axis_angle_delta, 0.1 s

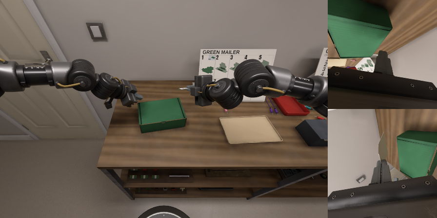R 601 -113 227, 76 35 -54, -55 -7 -83, 0. L 625 118 148, 49 -46 -74, 86 40 33, 0. Base. Head 0 49. Camera 129 -1 627, 66 0 -75, 0 -100 0

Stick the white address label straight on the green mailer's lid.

right position: -1.4 5.5 -0.1; rotation: -0.52 0.07 0.85 1.1; gripper: 0.0
left position: 0.0 0.0 0.0; gripper: 0.0
base: 0.0 0.0 0.0
